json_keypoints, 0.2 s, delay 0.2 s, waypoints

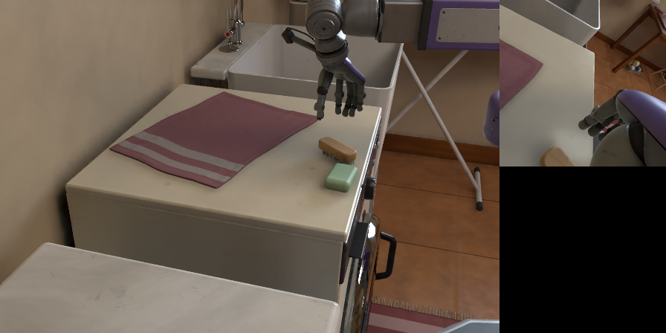R 370 388 950, -8 18 -98, 34 -92 -20, 65, tips 15 8 122, 21 87 123, 4 89 123, -12 88 119, -28 90 104. Camera -562 1082 1448, 77 -41 -48, -47 -88 0
{"arm": {"points": [379.9, 366.5, 1068.1, 356.1, 427.4, 958.9, 384.5, 349.5, 942.1], "thumb": [15.2, 8.3, 121.7], "index": [21.2, 87.1, 123.1], "middle": [4.0, 88.7, 123.0], "ring": [-12.4, 88.3, 119.3], "little": [-28.2, 89.8, 103.8]}}

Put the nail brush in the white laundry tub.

{"arm": {"points": [351.4, 374.9, 1060.9, 339.4, 431.5, 947.5, 355.7, 348.3, 936.4], "thumb": [15.5, 7.4, 122.1], "index": [21.2, 87.9, 122.8], "ring": [-12.5, 89.1, 119.7], "little": [-28.2, 89.6, 103.7]}}
